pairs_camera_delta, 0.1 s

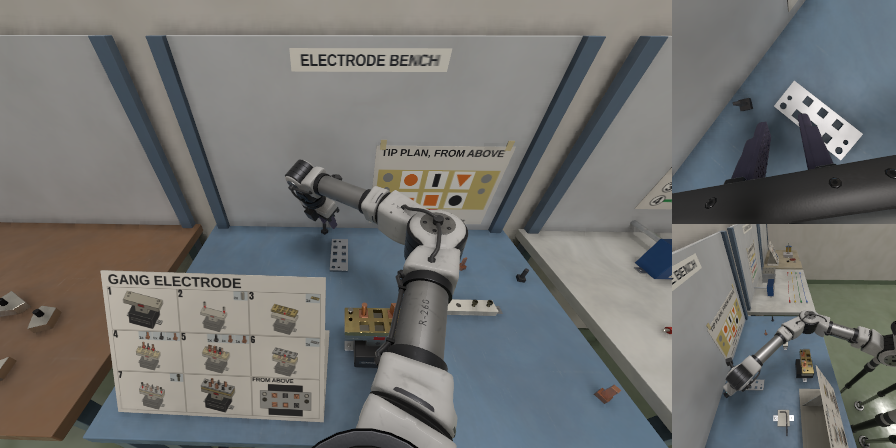R -23 -7 819, 28 51 81, 75 41 -52, 31. Base. Camera 628, 0 -78 -63

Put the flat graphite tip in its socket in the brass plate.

position x=-25 y=-12 z=+43 rotation rx=+0.1 ry=-0.3 rz=+0.3 | base forward=+0 left=+0 turn_left=+0.0
